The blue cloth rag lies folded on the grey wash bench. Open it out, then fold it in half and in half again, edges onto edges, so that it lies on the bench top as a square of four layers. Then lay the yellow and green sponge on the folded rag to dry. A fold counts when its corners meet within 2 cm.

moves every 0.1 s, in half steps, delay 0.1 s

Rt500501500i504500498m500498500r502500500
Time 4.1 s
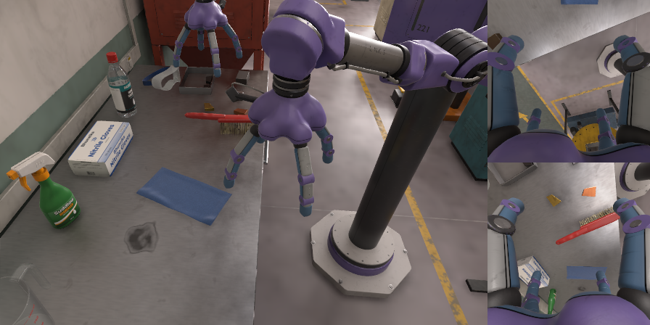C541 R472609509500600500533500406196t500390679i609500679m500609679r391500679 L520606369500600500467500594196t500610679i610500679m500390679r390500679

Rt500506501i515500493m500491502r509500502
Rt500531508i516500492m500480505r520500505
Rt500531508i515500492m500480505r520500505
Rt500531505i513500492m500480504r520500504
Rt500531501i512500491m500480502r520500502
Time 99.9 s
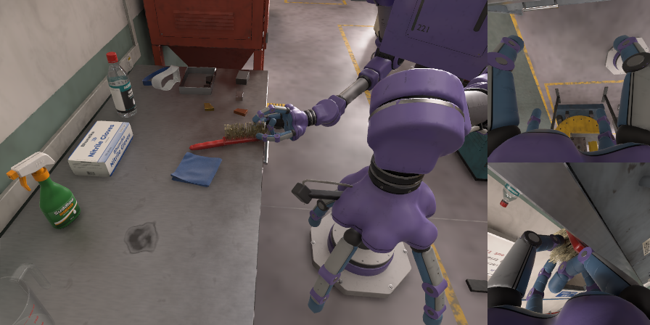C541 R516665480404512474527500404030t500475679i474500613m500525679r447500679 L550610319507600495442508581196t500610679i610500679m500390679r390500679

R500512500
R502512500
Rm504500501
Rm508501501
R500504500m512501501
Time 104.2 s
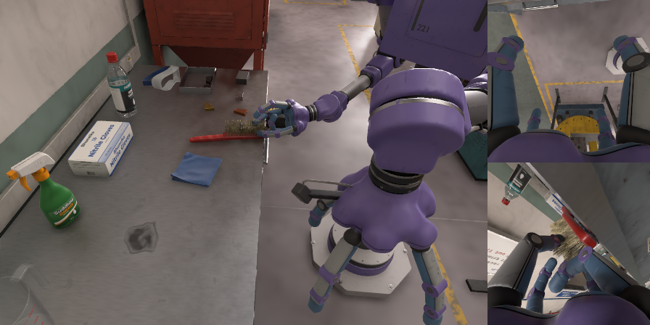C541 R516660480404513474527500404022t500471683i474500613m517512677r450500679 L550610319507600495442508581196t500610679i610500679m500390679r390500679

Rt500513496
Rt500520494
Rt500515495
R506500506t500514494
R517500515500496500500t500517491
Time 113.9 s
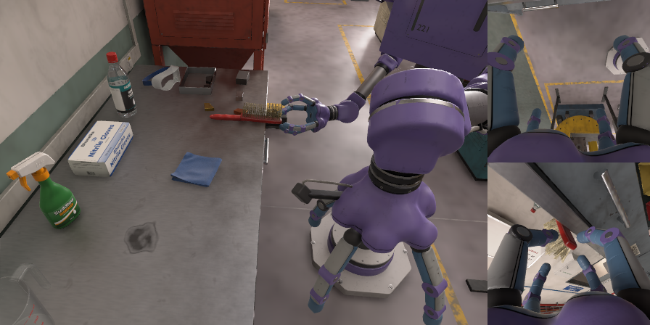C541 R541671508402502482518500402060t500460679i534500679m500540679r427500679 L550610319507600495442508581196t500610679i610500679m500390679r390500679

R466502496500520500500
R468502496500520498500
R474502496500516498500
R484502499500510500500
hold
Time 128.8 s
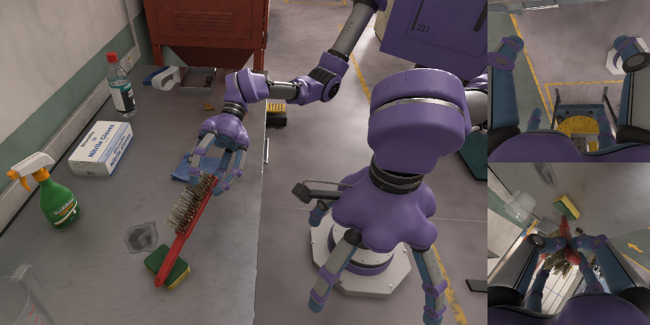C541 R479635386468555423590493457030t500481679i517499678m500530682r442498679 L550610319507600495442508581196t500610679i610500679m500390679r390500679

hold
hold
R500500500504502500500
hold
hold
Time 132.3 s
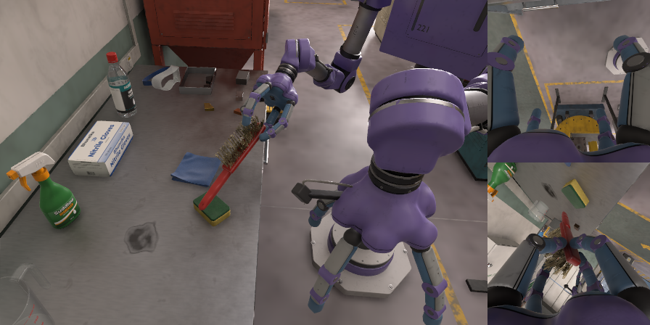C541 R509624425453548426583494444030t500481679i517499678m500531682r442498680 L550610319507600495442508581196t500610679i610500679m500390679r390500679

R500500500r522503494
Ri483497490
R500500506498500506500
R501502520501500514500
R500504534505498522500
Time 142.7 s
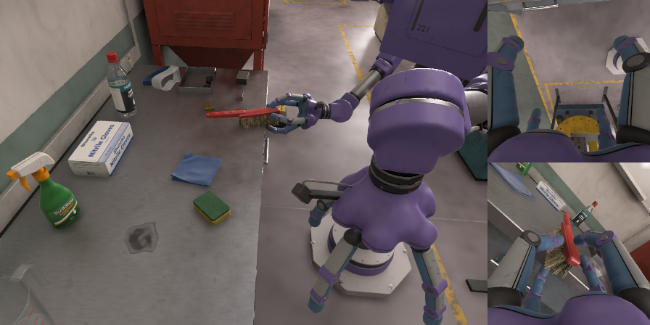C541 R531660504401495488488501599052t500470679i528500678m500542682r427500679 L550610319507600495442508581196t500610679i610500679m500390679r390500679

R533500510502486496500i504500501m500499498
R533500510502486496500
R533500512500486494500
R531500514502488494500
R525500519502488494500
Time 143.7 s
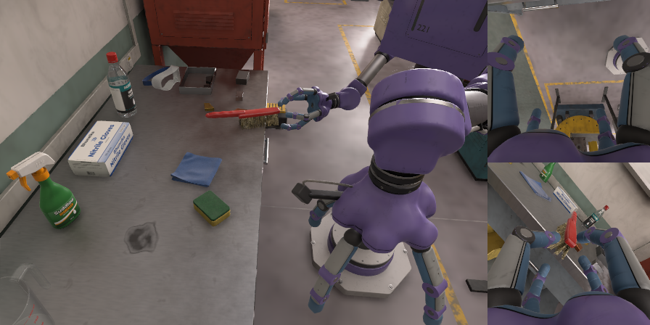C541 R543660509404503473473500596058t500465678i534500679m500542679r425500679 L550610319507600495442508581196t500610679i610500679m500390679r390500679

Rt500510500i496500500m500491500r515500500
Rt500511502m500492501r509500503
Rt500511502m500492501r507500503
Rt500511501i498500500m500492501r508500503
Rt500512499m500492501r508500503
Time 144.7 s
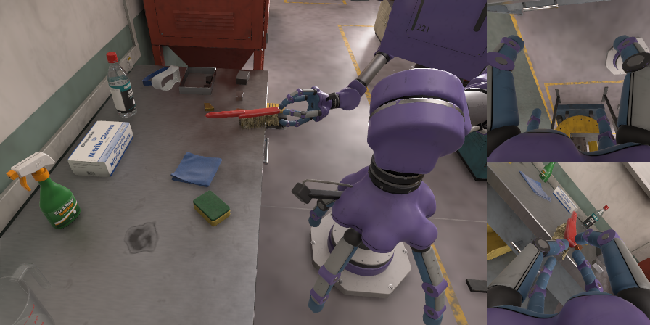C541 R543660509404503473473500596016t500487679i530500679m500523681r449500685 L550610319507600495442508581196t500610679i610500679m500390679r390500679

Rm500491498r514500499
Rr513500498
Rr514500497
R496500500500502500500r514500496
R488502497500504500500r513500497
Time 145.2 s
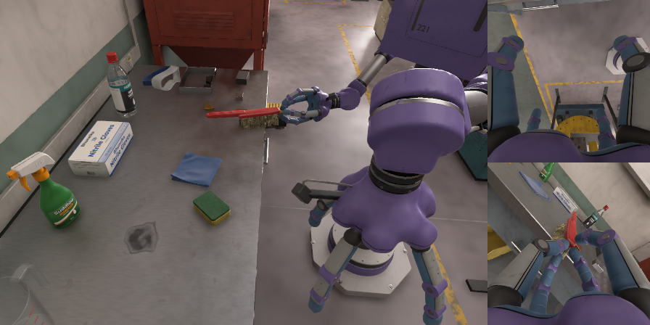C541 R543660509404503473473500596006t500487679i530500679m500513679r469500682 L550610319507600495442508581196t500610679i610500679m500390679r390500679

R484502495500506500500r509500498
R482500495500506500500
R482500495
R482500493m499500500
R484500493500502500500t500501500
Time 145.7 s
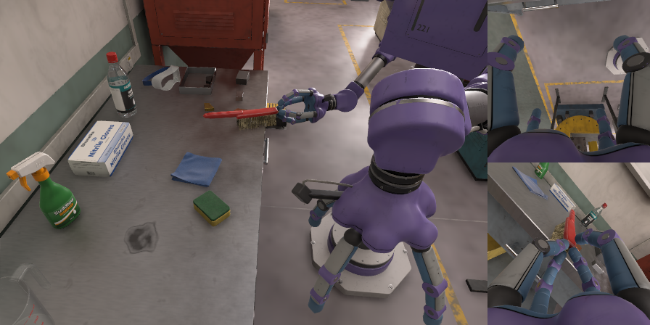C541 R538661508403503477477500597005t500487679i530500679m500512679r480500679 L550610319507600495442508581196t500610679i610500679m500390679r390500679

R484500493m499500499
R484500493
R482500495
R482500495t500499499m501500500
R484500493500502498500t500498499m501500501
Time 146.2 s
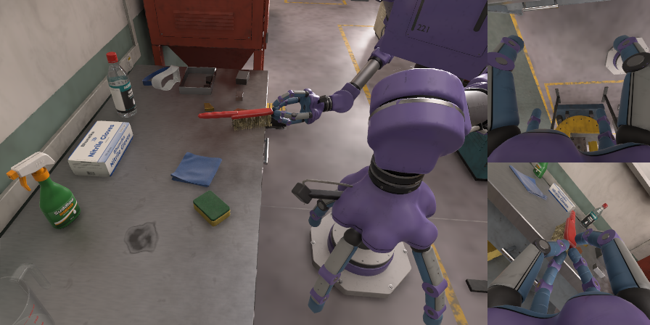C541 R534661507403503477477500597004t500488679i530500679m499512678r480500679 L550610319507600495442508581196t500610679i610500679m500390679r390500679

R488500495t500497499
Rt500499501m500501501
Rt500501501
Rm500502501
hold
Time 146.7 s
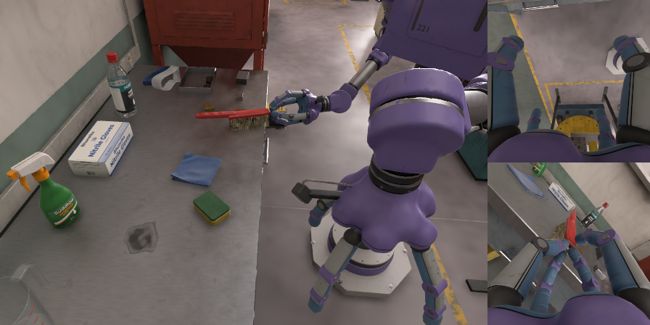C541 R532661506402503478478500598006t500487679i530500679m500512679r480500679 L550610319507600495442508581196t500610679i610500679m500390679r390500679

hold
R494500496
R488500495500502500500m500502500
R484500493
R486500495500502500500m499500499
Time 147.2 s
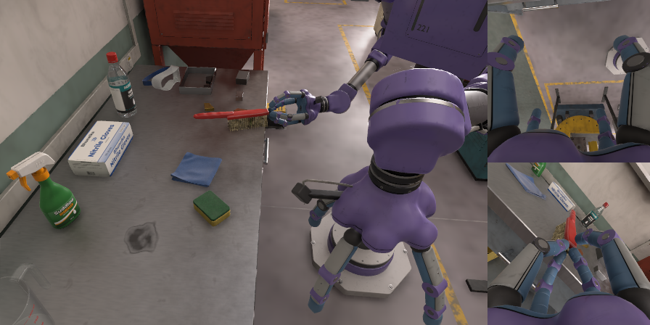C541 R530661505402503479479500598006t500488679i530500679m500513679r480500679 L550610319507600495442508581196t500610679i610500679m500390679r390500679

R486500495500502498500
R486500493m500499500
R486500493500502498500
R486500495
R486500495500502500500
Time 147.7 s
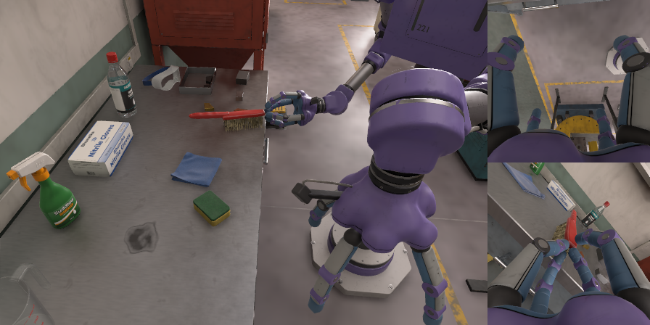C541 R526661504402504481481501598005t500488679i530500679m500512679r480500679 L550610319507600495442508581196t500610679i610500679m500390679r390500679

R488500495500502500500m501499501
R498500498
R510498501
R516498503
R518498505
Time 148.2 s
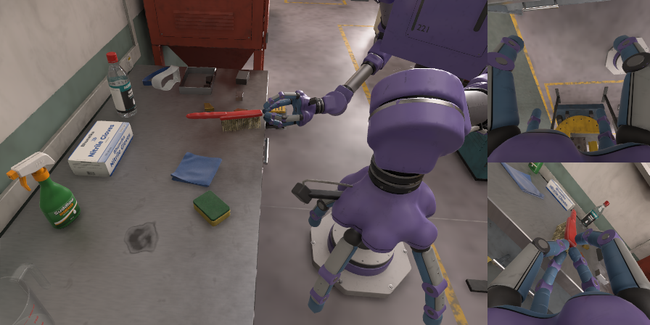C541 R526660503402504482482501598004t500488679i530500679m501512680r480500679 L550610319507600495442508581196t500610679i610500679m500390679r390500679

R516498505m499501499
R516500503
R510500501
hold
hold
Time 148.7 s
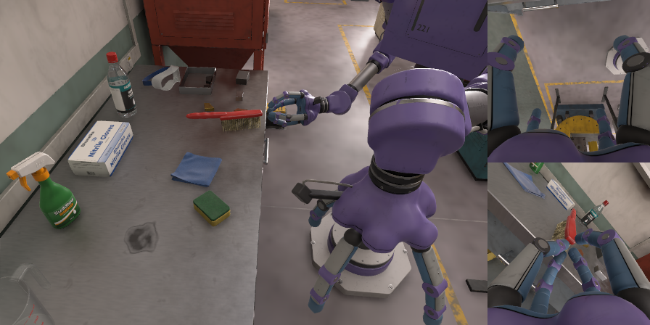C541 R529660504402505482482501598005t500488679i530500679m500512679r480500679 L550610319507600495442508581196t500610679i610500679m500390679r390500679

hold
R502494498494498498500t500490500i492500500m500510500r498500500
R504488498484496495500t500479500i504500500m500522500r486500500
R506480494474492494500t500472500i518500499m500532500r474500499
R508478492469490492500t500467500i531500500m500537501r465500500
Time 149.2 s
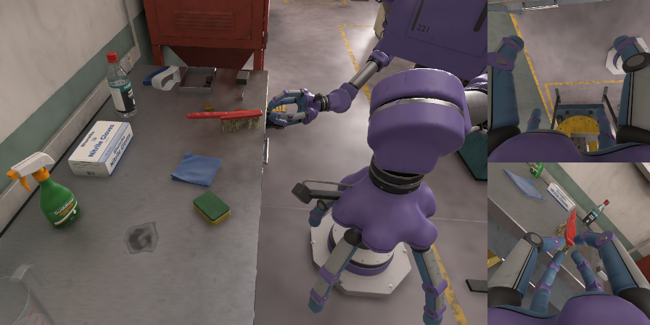C541 R530658503402505479480509598033t500473679i529500679m500526678r473500679 L550610319507600495442508581196t500610679i610500679m500390679r390500679

R507476490467490488500t500468500i537500500m500539500r462500500
R505474486465490488500t500467500i533500500m500533500r467500500
R501474484467490486500
R501476482467490486500
R499476478469490484500i503500500
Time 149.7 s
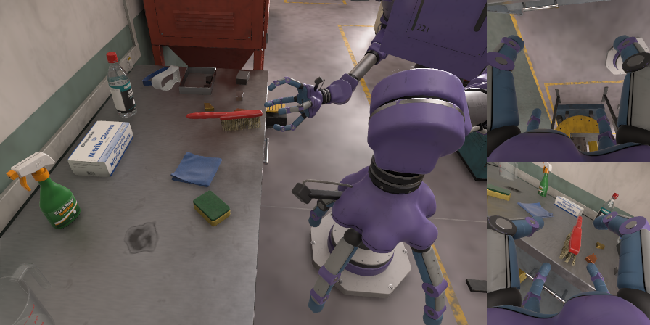C541 R531652499405508469474540588128t500426679i574500679m500574679r427500679 L550610319507600495442508581196t500610679i610500679m500390679r390500679

R497476476469490482500
R494478472471490480500
R492480468473492478500
R490478465473492478500
R488480461475494475500
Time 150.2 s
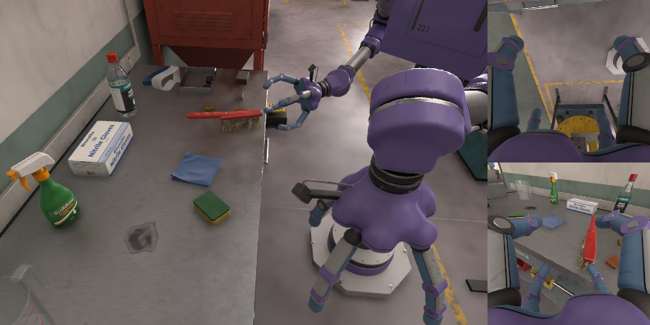C541 R530646492410514458478567571131t500425679i576500679m500575679r425500679 L550610319507600495442508581196t500610679i610500679m500390679r390500679

R486482459478494473500
R483482455480494473500
R481486457482496475500
R481486457486498475500
R481488455488498475500
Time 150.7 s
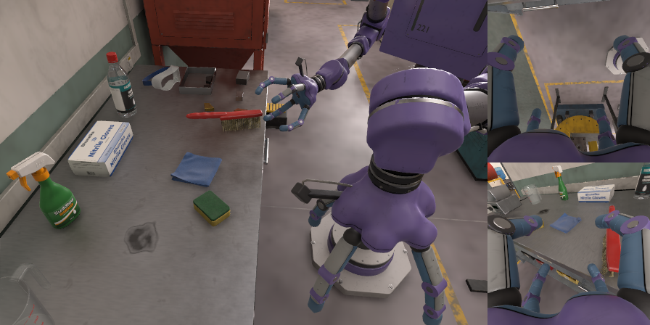C541 R526642480417525451492583555131t500425679i576500679m500575679r425500679 L550610319507600495442508581196t500610679i610500679m500390679r390500679

R479492451490498475500
R477494449492498474500
R475492445492500472500
R468494436496500468500
R466496428498500466500
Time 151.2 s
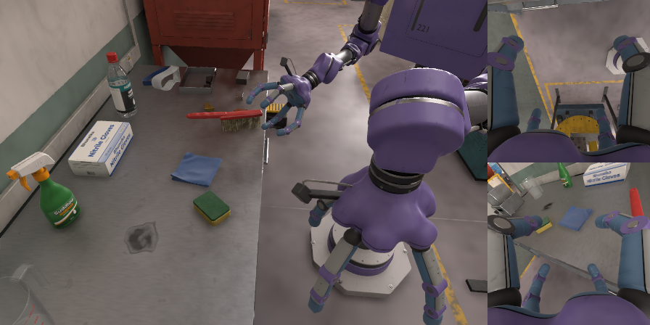C541 R519640467424539448512587548131t500425679i576500679m500575679r425500679 L550610319507600495442508581196t500610679i610500679m500390679r390500679

R463498424502500466500
R464498426504502466500
R463500424506502468500
R461502424508504469500
R459504424512504469500
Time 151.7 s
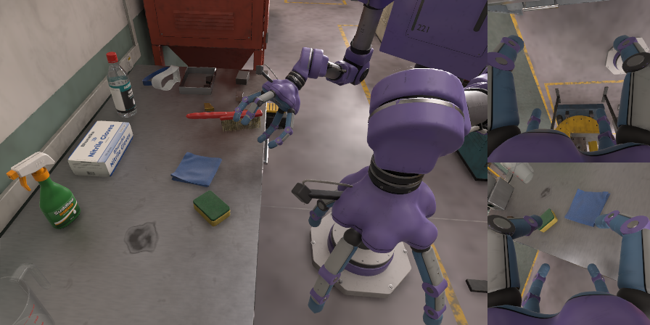C541 R509641448438560450537579549131t500425679i576500679m500575679r425500679 L550610319507600495442508581196t500610679i610500679m500390679r390500679

R459506424514504469500
R457508424516502471500
R457510422518502471500
R455510418520504471500
R453512419522504473500
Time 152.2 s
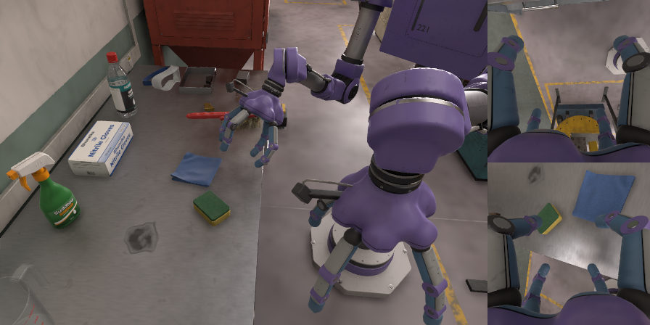C541 R498644428456581461558558557131t500425679i576500679m500575679r425500679 L550610319507600495442508581196t500610679i610500679m500390679r390500679

R453514419524502473500
R457514424523502475500
R462512432521502477500
R466514440519502479500
R469514448517500483500
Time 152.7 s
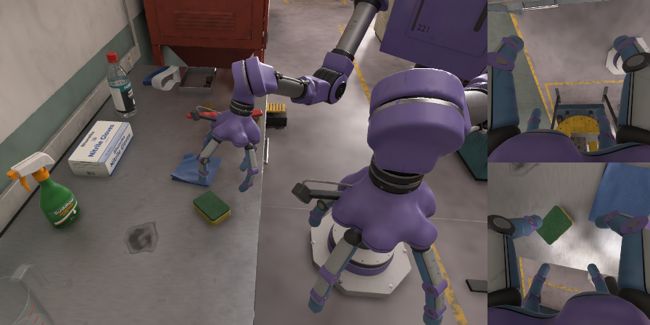C541 R488648409478595480570530565131t500425679i576500679m500575679r425500679 L550610319507600495442508581196t500610679i610500679m500390679r390500679

R473514453515500485500
R475514457515500485500
R478512461513500487500
R480510465511500489500
R487508479506500494500
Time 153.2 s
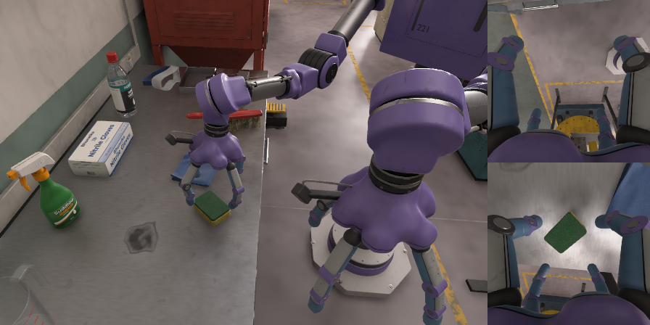C541 R481652398493600494573509568131t500425679i576500679m500575679r425500679 L550610319507600495442508581196t500610679i610500679m500390679r390500679

hold
R498504500
hold
hold
hold
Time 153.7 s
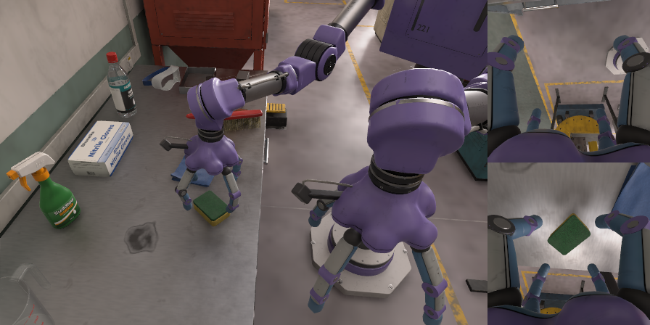C541 R480652396495600496573507568131t500425679i576500679m500575679r425500679 L550610319507600495442508581196t500610679i610500679m500390679r390500679

R498516498500502500500
R498532494
R496540494
R496540494502500500500
R498538496
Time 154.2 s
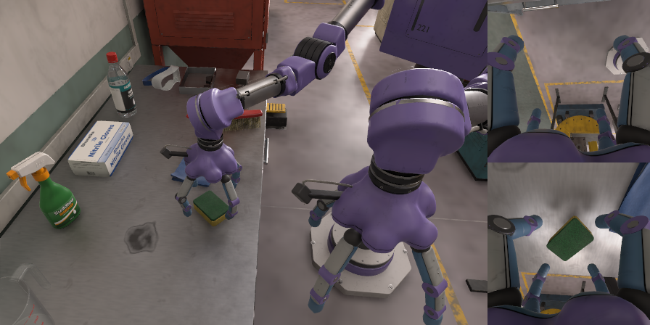C541 R479659395495600496574506567131t500425679i576500679m500575679r425500679 L550610319507600495442508581196t500610679i610500679m500390679r390500679

R500534498
R500528500
R500524500
hold
R500504500
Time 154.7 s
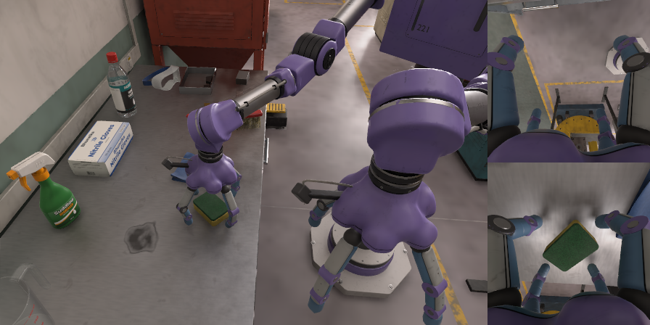C541 R479667394495600497574505567131t500425679i576500679m500575679r425500679 L550610319507600495442508581196t500610679i610500679m500390679r390500679

hold
hold
Rt500524500i484500500m500485500r515500500
Rt500521502m500489502
Rt500520501i485500500m500489502r515500500
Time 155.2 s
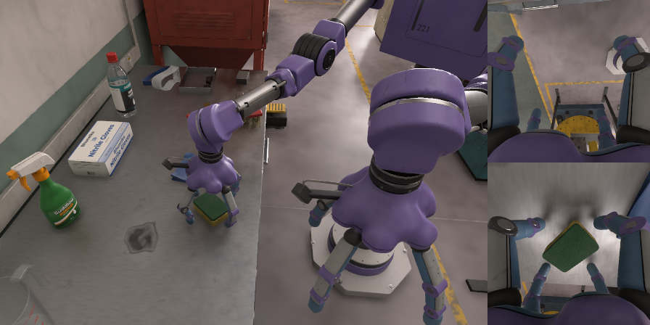C541 R479667394495600497574506567112t500438680i568500679m500569679r432500679 L550610319507600495442508581196t500610679i610500679m500390679r390500679

Rt500520500i488500500m500490502r513500500
Rt500519498m500488501
Rm500487500
Rm500486499
Rm500486499
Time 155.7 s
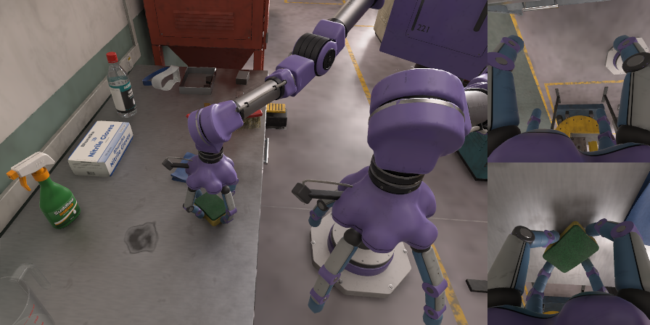C541 R479667394495600497574506567069t500463679i555500679m500552681r446500679 L550610319507600495442508581196t500610679i610500679m500390679r390500679

Rm500486498
Rm500490498
hold
hold
R500488500m500495499
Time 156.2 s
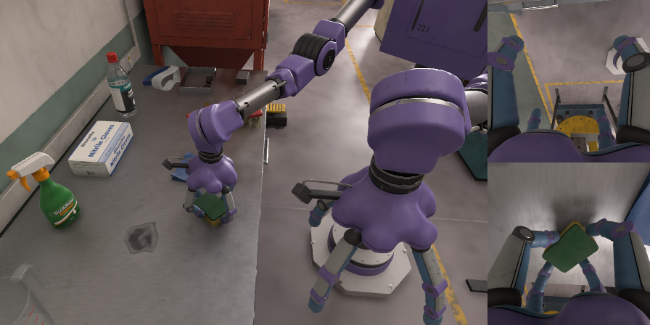C541 R479667394495600497574506567057t500463679i555500679m500539680r446500679 L550610319507600495442508581196t500610679i610500679m500390679r390500679

R500472500500502500500
R498456506500508500500
R497448514500512500500
R490446529500514500500
R484452539500518498500
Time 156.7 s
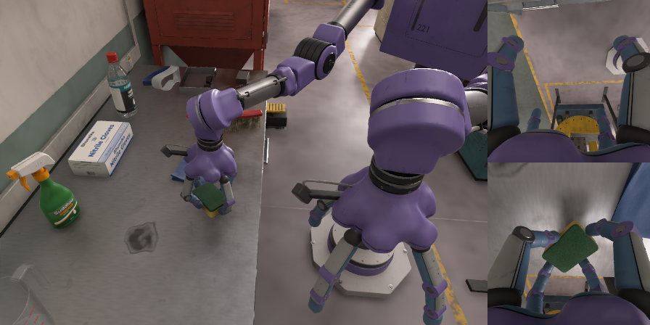C541 R479657396494600497578507563055t500463679i555500679m500538680r446500679 L550610319507600495442508581196t500610679i610500679m500390679r390500679

R480468539500524498500
R480484535502528498500
R480496535502532500500
R474500540500536500500
R469504550500538500500
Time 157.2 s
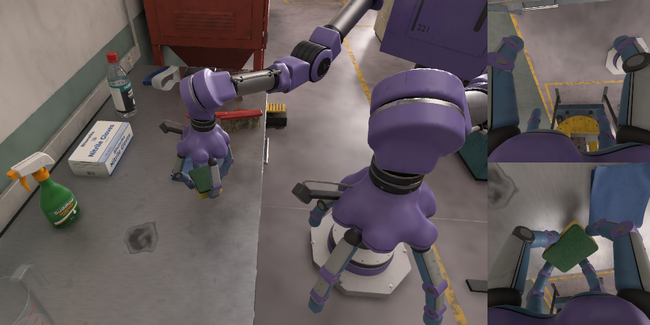C541 R474651406494600498591506542055t500463679i555500679m500538680r446500679 L550610319507600495442508581196t500610679i610500679m500390679r390500679

R465504554500538500500
R463504558500536500500
R461504560502536498500
R461504560502538498500
R461504558500538500500
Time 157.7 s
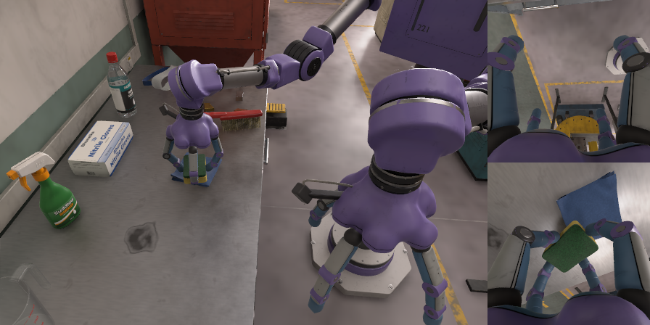C541 R465652421494600500599506508055t500463679i555500679m500538680r446500679 L550610319507600495442508581196t500610679i610500679m500390679r390500679

R465506556500536500500
R465504554500534500500
R471502544500526500500
R480502531500518500500
R491500517500510500500
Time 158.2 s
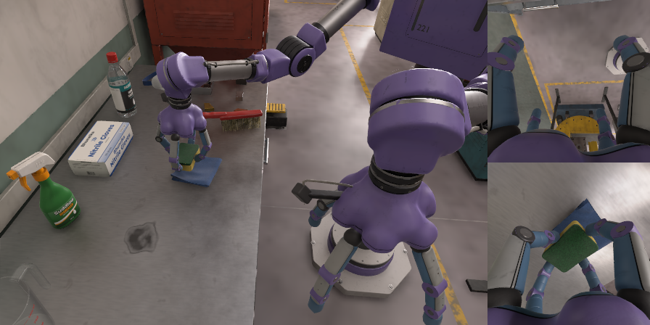C541 R456653435495600501598505479055t500463679i555500679m500538680r446500679 L550610319507600495442508581196t500610679i610500679m500390679r390500679

hold
R500500500
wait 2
R500514500
R500530500
R500538500
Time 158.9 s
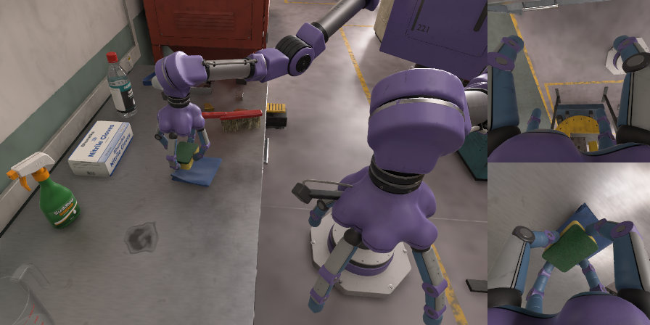C541 R456654436495600502597505476055t500463679i555500679m500538680r446500679 L550610319507600495442508581196t500610679i610500679m500390679r390500679

R500532500
R500524500
R500520500
R500516500
R500516500
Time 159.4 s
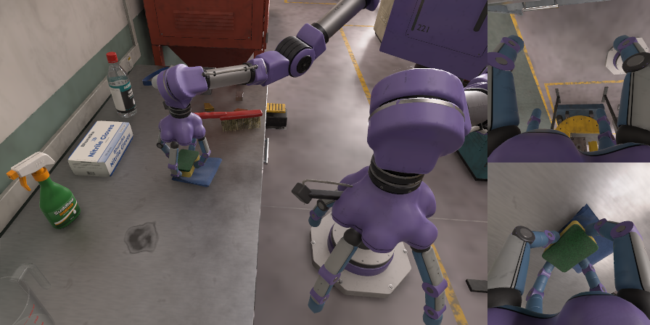C541 R456662436495600502597505476055t500463679i555500679m500538680r446500679 L550610319507600495442508581196t500610679i610500679m500390679r390500679

R500514500
R500514500
hold
hold
hold
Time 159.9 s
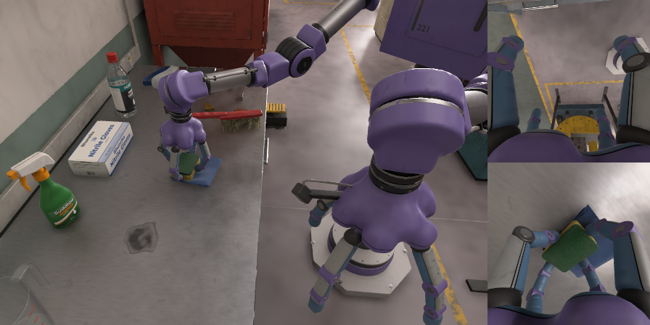C541 R456665436495600502597505476055t500463679i555500679m500538680r446500679 L550610319507600495442508581196t500610679i610500679m500390679r390500679

Rt500483500i513500500m500508499r486500500
hold
Rt500486500i513500500m500509499r487500500
Rt500495499i507500499m500511499
Rm500509500
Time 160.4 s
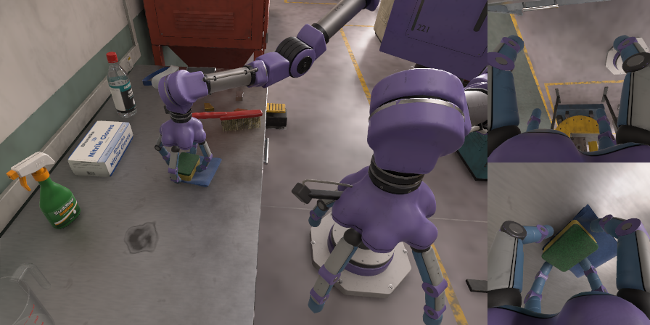C541 R456665436495600502597505476079t500447679i566500679m500546679r433500679 L550610319507600495442508581196t500610679i610500679m500390679r390500679

hold
hold
hold
hold
R500480500
R502456500
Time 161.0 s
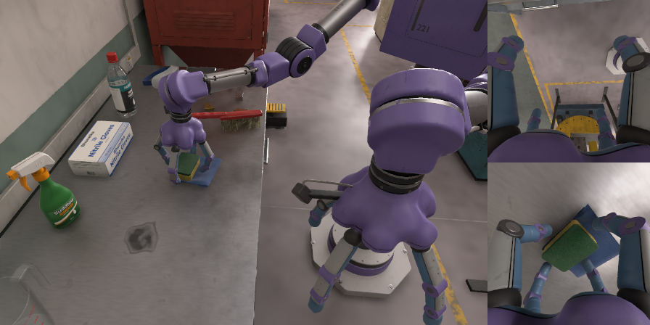C541 R456665436495600502597505476089t500446679i570500679m500554679r431500679 L550610319507600495442508581196t500610679i610500679m500390679r390500679

R502440500
R504438502
R510438503502498502500
R522442507502496506500
R537446510503494514500
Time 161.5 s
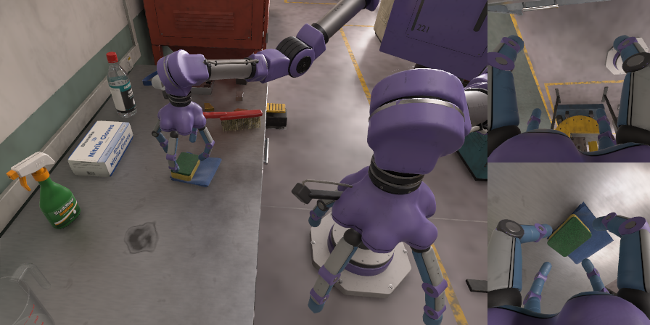C541 R457651436493600502597507477089t500446679i570500679m500554679r431500679 L550610319507600495442508581196t500610679i610500679m500390679r390500679

R547450513503490520500
R557448515505488522500
R565442516505486524500
R561446516505488524500
R549460513505492518500
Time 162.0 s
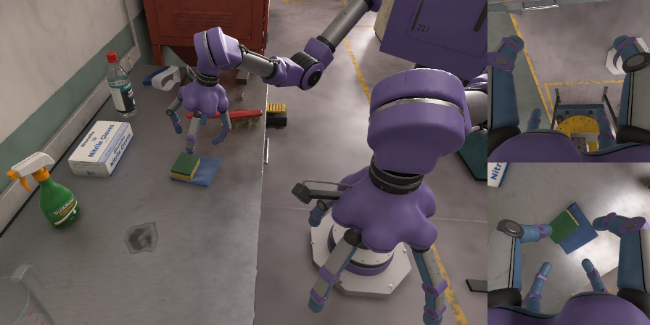C541 R469636440475597502596525486089t500446679i570500679m500554679r431500679 L550610319507600496442508581196t500610679i610500679m500390679r390500679

R528478506504496508500
R512492501502498502500
R502500500
R500500500
hold
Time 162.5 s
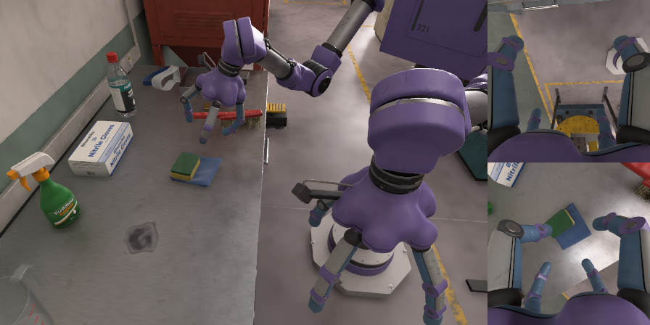C541 R476630441466594503594534491089t500446679i570500679m500554679r431500679 L550610319507600495442508581196t500610679i610500679m500390679r390500679

hold
hold
hold
hold
hold
